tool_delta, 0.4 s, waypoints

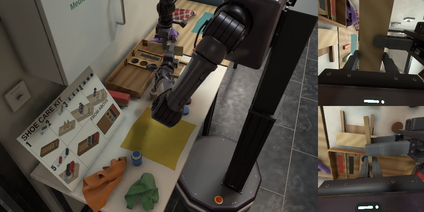R 32 835 1156, 0 100 0, -21 0 -98, 7. L 68 850 1143, 21 0 98, 0 -100 0, 57. Base. Camera 1781, 0 74 67, 100 0 0

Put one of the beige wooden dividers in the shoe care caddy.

R500499500500500500497 L501500499500500500515 B500500500
